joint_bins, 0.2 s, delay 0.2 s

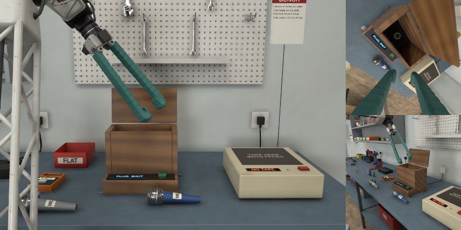R joints -49 11 84 -37 90 -38, 685 346 295, 41 -45 -79, 90 9 42, 56. Torso joints 174. Camera -23 -449 471, 70 69 -18, 70 -71 0

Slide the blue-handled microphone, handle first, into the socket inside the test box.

119 127 164 105 120 126 76 128
